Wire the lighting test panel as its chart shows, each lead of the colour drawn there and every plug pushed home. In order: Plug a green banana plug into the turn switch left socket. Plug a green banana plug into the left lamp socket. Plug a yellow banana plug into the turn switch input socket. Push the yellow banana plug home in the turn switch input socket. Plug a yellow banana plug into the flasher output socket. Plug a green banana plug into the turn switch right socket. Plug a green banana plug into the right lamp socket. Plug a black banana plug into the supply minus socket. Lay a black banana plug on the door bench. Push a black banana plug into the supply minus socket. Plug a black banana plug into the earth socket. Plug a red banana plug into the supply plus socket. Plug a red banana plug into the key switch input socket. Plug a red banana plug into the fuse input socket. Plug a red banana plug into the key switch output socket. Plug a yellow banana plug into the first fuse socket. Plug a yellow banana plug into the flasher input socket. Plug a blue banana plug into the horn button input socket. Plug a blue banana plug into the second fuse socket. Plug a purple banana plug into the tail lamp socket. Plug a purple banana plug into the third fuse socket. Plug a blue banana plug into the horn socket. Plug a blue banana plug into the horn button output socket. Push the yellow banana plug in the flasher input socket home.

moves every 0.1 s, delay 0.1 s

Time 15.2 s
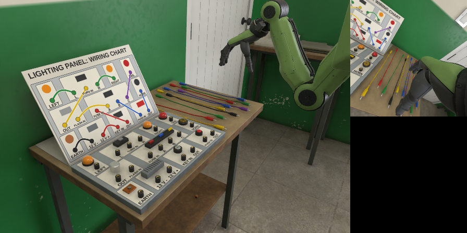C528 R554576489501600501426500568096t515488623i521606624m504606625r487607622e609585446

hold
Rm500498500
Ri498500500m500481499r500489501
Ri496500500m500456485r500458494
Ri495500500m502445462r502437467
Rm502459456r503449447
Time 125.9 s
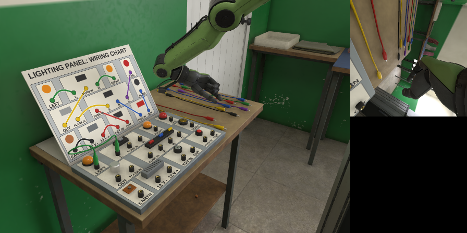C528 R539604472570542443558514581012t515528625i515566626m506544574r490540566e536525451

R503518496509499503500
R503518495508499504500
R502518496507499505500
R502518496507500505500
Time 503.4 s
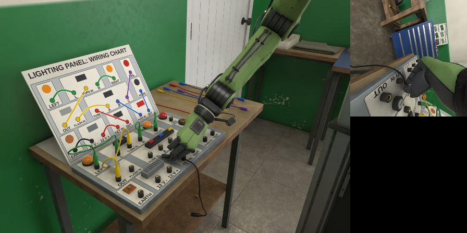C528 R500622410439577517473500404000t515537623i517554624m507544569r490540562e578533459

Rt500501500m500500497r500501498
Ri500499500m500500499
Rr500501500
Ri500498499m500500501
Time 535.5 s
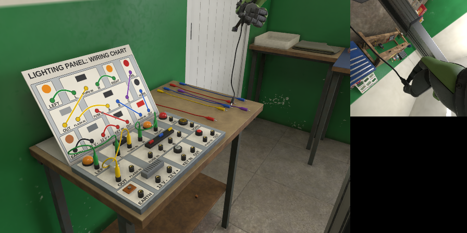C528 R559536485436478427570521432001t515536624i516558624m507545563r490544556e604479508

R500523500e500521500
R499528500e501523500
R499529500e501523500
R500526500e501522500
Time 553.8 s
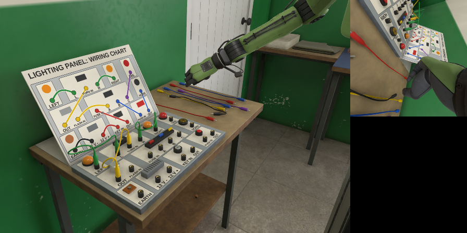C528 R518605511459568560419504441010t515529624i515565625m506544574r490540566e616526499

R509497494501481500500
R510497494501481500500
R510496493500481500500
R511496493500481500500
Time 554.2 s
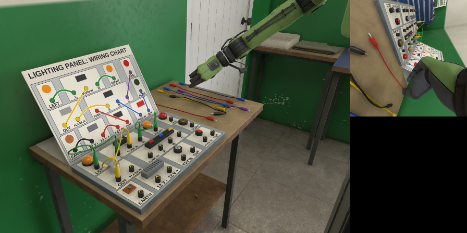C528 R521604507443567548439505421010t515529624i515565625m506544574r490540566e616518502

R513495493499481500500
R515495492498481500500
R517494491497481501500
R518493490497481501500
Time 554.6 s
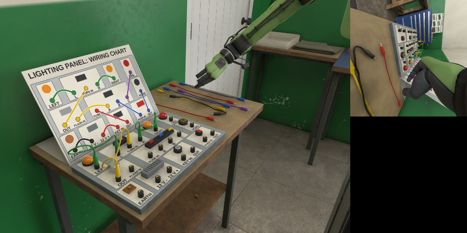C528 R526602504432567529464504407010t515529624i515565625m506544574r490540566e613511505

R519492490496481501500
R521490490495482501500
R524489490493482502500
R526488490493483502500
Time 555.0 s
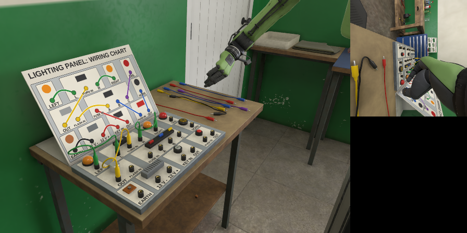C528 R535598498426567505492498400010t515529624i515565625m506544574r490540566e611506506

R523489491493486502500
R518490493494489502500
R512493495496492501500
R508495497497495501500
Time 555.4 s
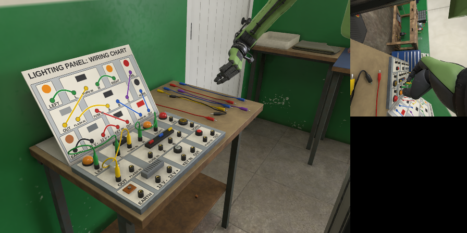C528 R545594494425564482513488402010t515529624i515565625m506544574r490540566e610504507

hold
R501499499
hold
hold
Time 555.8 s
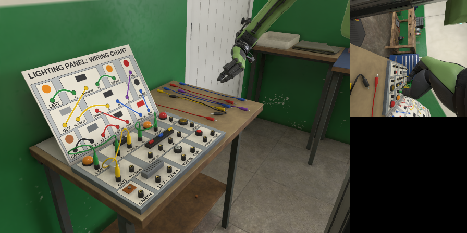C528 R547592493425562477517486403010t515529624i515565625m506544574r490540566e610503507

hold
R500504500e499504500
R500512500e499511500
R500520500e500519500
R499526500e501523500
R499529500e501523500
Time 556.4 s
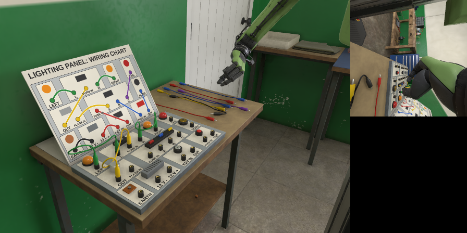C528 R547597493425563478517486403010t515529624i515565625m506544574r490540566e610508507

R499528500e501523500
R500526500e500522500
R499524501e500522500
R499523501e499521500
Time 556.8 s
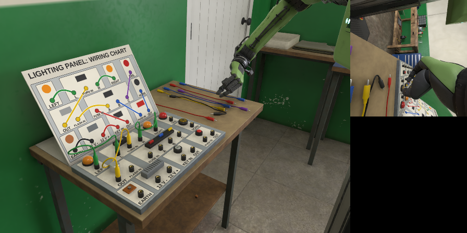C528 R547608493425563479516487402010t515529624i515565625m506544574r490540566e610518507

R499519501e498521500
R499512500
hold
R500499499
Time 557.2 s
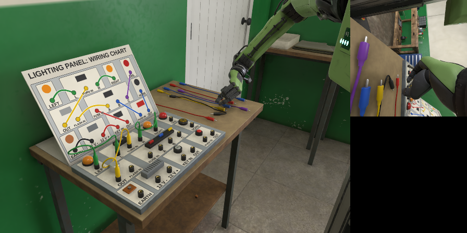C528 R547616493425562477517486403010t515529624i515565625m506544574r490540566e610527507

hold
hold
hold
R500501500501501501500
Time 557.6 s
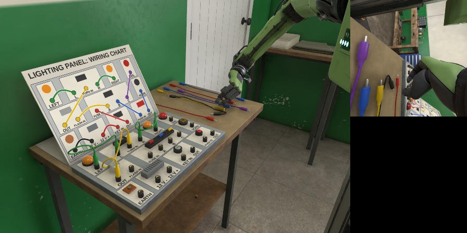C528 R547616493425562477517486403010t515529624i515565625m506544574r490540566e609527507

R501503499501502503500
R501506498501503507500
R501508498501505510500
R501510498502506512500
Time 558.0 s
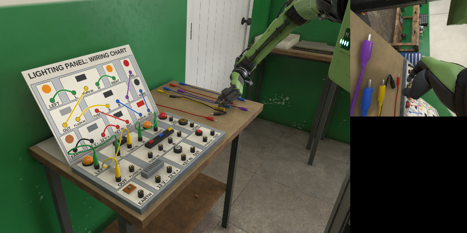C528 R547618493420557481515488402010t515529624i515565625m506544574r490540566e612529506

R501510498502506512500
R501509498502506511500
R500509498503506511500
R500510498503506509500
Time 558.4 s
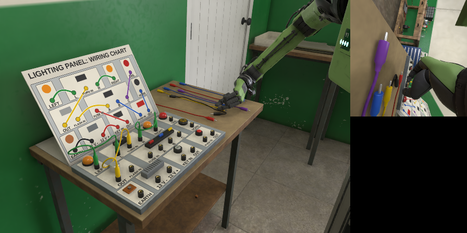C528 R546621492410543490508493401010t515529624i515565625m506544574r490540566e620538502

R500509498503505505500
R500507499502503498500
R499504500501501491500
R498503500501501487500
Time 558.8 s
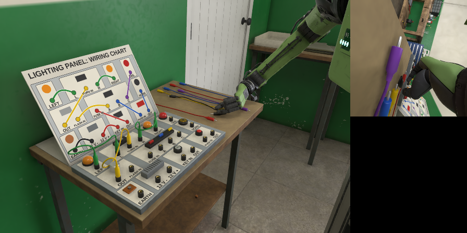C528 R546625492409541497502497400010t515529624i515565625m506544574r490540566e624543499

R498503500501501486500
R499503499501501487500
R500503499501501487500
R499502499501502488500
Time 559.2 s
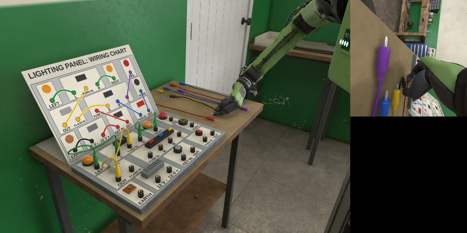C528 R546627492418558498500498400010t515529624i515565625m506544574r490540566e620536503

R498502499501502490500
R499502499501501493500
R500502500501501496500
hold
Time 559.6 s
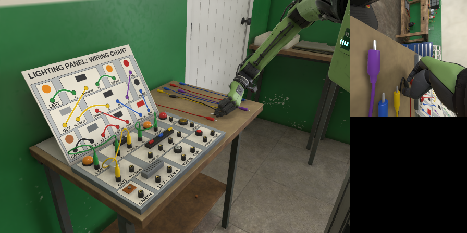C528 R546628492426568501498499400010t515529624i515565625m506544574r490540566e615531505

R500500500500500499500
hold
hold
Rt501499501
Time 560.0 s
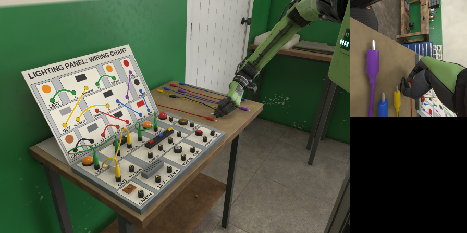C528 R546628492427569501498499400010t514529624i515565625m506544574r490540566e615531506

Rt501504500i500497500
R500500500t501505500i500496500
Rt501506500
Rt501505500i501495500
Rt501505500i501495500
Rt501505500i501494500
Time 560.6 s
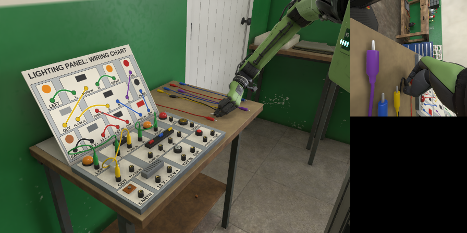C528 R546628492427569501498499400004t514534625i515563626m506544574r490540566e615531506

R500500501t501503500i501493500
Rt501506498i501492498
Rt502516494i503482493m500500498r500500498
Rt503526488i505473487m500500497r500500497
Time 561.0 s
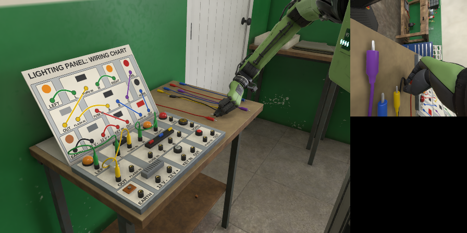C528 R546628492427569501498499400001t515536625i515560627m506544574r490540566e615531506

Rt503528487i505472486m500500497
Rt503528487i505471486m500500497r500500497
Ri505471486m500500497r500500497
Rm500500497
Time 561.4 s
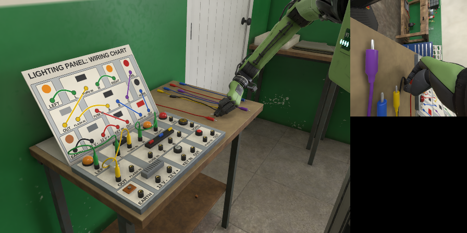C528 R546628492427568501498499400000t515538624i517559626m506544571r490540563e615530506

Rm500500497r500500497
hold
Rm500500497r500501497
hold
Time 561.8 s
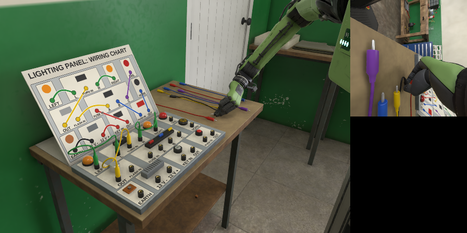C528 R546628492427569501498499400000t515538624i516559626m507544567r490540559e615531506

R500499500500499500500
R500497501500498500500t504527488m500501498r500501499
R499493501499496501500t504524490i505475489m500501498r500501499
R499489502498494501500t502516494i503482493m500501498
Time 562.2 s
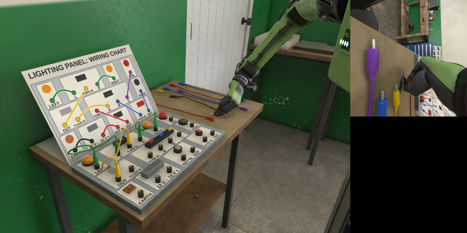C528 R546627492427568499500498400000t515538624i516559626m507545564r490542557e614530506

R499487502497493501500t501513496i502486495r500501499
R499486502497493501500
R499489501498494501500
R499493500498496501500
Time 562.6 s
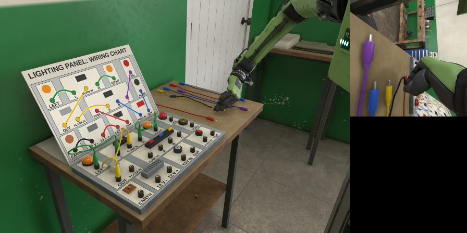C528 R546622493427567489510495401001t515536625i516559626m507545563r490543556e610527507

R500497500
hold
R500499500
hold
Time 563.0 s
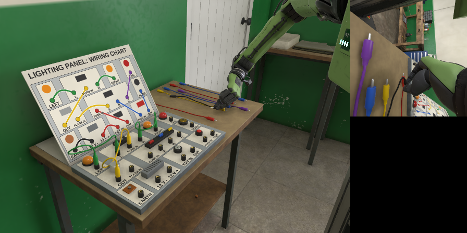C528 R546621493427566486513493401001t515536625i516559626m507545563r490543556e609527507

hold
R500497500e500496500
R500491500e500490500
R500485499e500484500
R500479499e499480500
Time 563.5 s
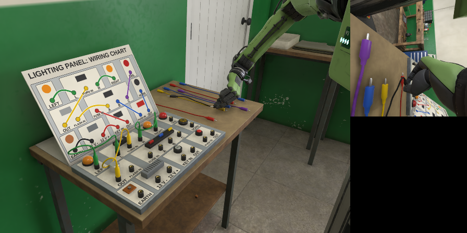C528 R545619493427566486512493401001t515536625i516559626m507545563r490543556e609525507

R501475499e498477500
R501471500e497475501
R501472500501500500500e498476500
R501474499e499477500
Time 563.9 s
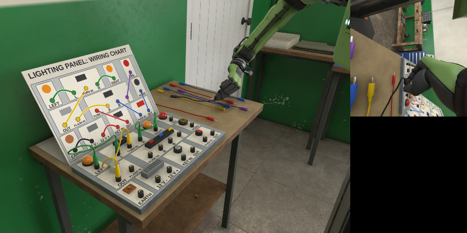C528 R545609493427566485513492401001t515536625i516559626m507545563r490543556e609515507

R501475498e500478500
R501475498e500478500
R501475499e500478500
R501475499e500478500
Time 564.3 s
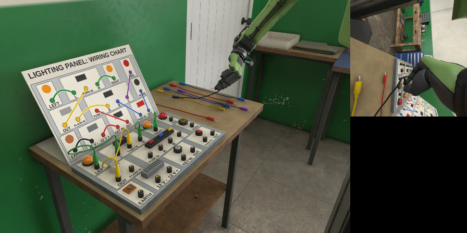C528 R545599493427566485514492401001t515536625i516559626m507545563r490543556e608505507

R501474499e500478500
R501474499e500478500
R501475499e500478500
R502475499e500478500
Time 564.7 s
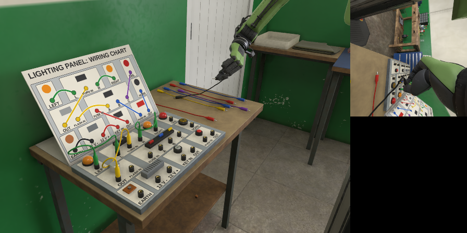C528 R545589493427566484514492401001t515536625i516559626m507545563r490543556e608495507

R502475499e500478500
R501478499e501478500
R501483499e502480500
R501489499
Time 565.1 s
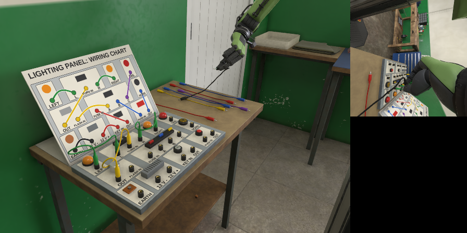C528 R545579493427566485514493401001t515536625i516559626m507545563r490543556e609485507

hold
hold
hold
hold
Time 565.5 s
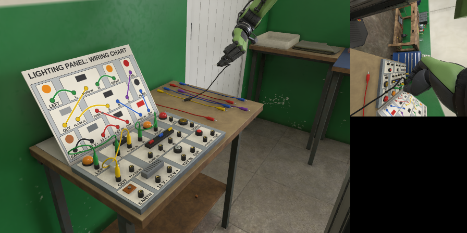C528 R546576493427566486513494401001t515536625i516559626m507545563r490543556e609482507

hold
hold
R497497498499500500500
R494495495497501501500
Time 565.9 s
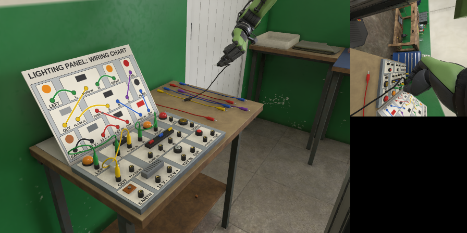C528 R546576493427566486513494401001t515536625i516559626m507545563r490543556e609482507

R489490491494501502500
R484485488491501502500
R481478489489501502500
R481474493487501501500
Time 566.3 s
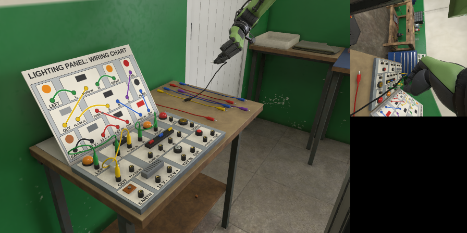C528 R541572489425564482512486402001t515536625i516559626m507545563r490543556e609483507

R483471502487500498500
R486469510489498495500t501516494
R489469512490498495500t502519493i503483494
R490472510492498496500t502522491i504480492
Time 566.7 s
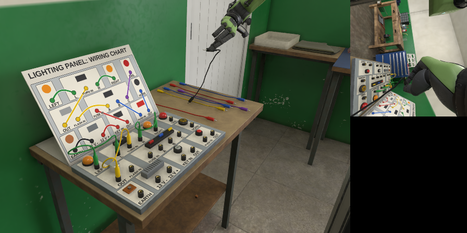C528 R534560489427562470511468406001t515536625i516559626m507545563r490543556e606483507

R492475508493499497500t502524490i504477490
R493477506494499497500t502522491i503479491
R492478505494499498500t502513496i499486495r500501499
R491477504494499497500
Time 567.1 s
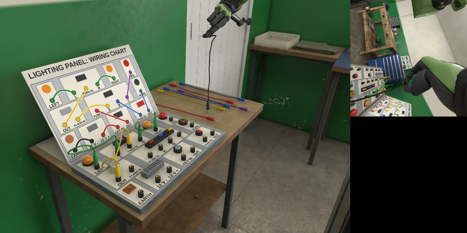C528 R530548492431562462511457410000t513538624i519559626m507545563r490543556e603481508

R490477501494499494500t504513495
R489478497494500490500t503514495
R490484493494501486500
R493490489495502483500
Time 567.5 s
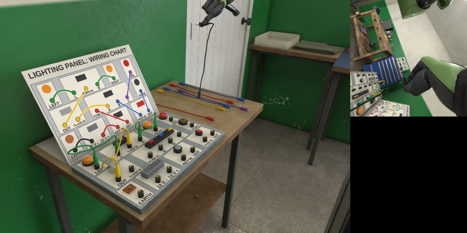C528 R527539493438564456508449414000t515537624i516559626m507545563r490544555e600478508

R494494488496503483500
R494497488496504483500
R494499489497505483500
R495500490497505483500
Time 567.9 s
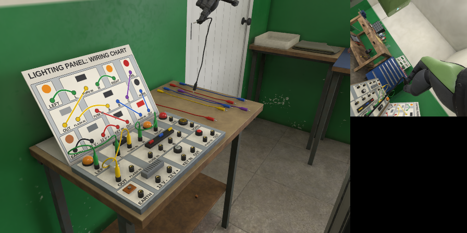C528 R524536488454575453491443418000t515537624i516559626m507545563r490544555e597474508

R496501490497506483500
R496503490497507483500
R496505491497508484500
R497505491497508484500
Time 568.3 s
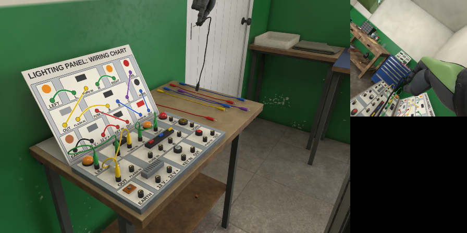C528 R523536484470583453469445423000t515537624i516559626m507545563r490544555e594471508

R497505492497508484500
R497505492497508484500
R497505492497509484500
R497505492497509484500
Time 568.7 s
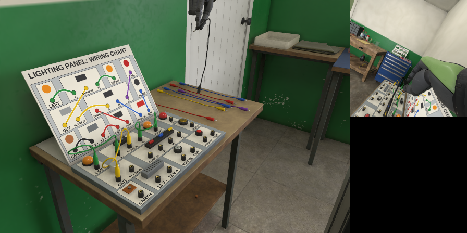C528 R522538480485586451447451430000t515537624i516559626m507545563r490544555e593469508

R498505492497509485500
R498505492497509485500
R498505492497510485500
R498505491496510485500
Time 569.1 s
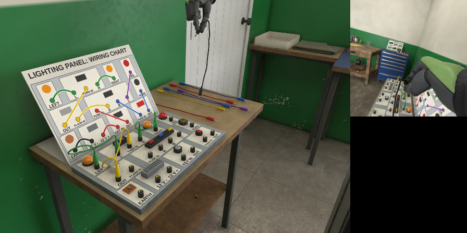C528 R521540477498586449428463441000t515537624i516559626m507545563r490544555e591467508

R499505492496510485500
R499505492497509485500
R500505492497509485500
R500505492496510486500
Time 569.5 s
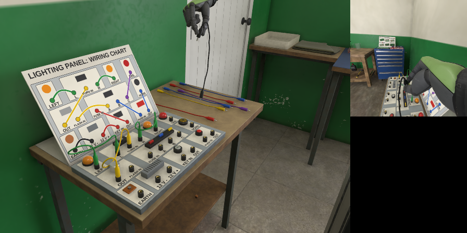C528 R520542473509582443414478454000t515537624i516559626m507545563r490544555e589465508

R500505493496509487500
R500504495497508489500
R500503496498506491500
R500502497498505493500
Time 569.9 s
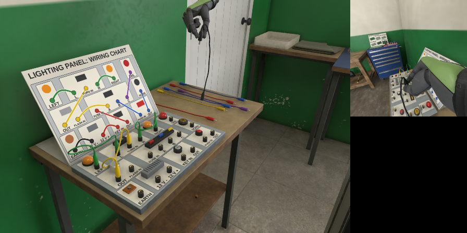C528 R520544470517576437406494467000t515537624i516559626m507545563r490544555e588464507

R500502497499503496500
R501501498499502498500
hold
hold
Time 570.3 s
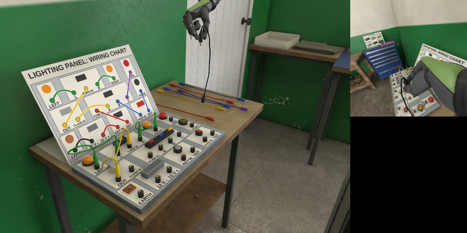C528 R520545469519573435404500472000t515537624i516559626m507545563r490544555e587464507

hold
hold
hold
hold
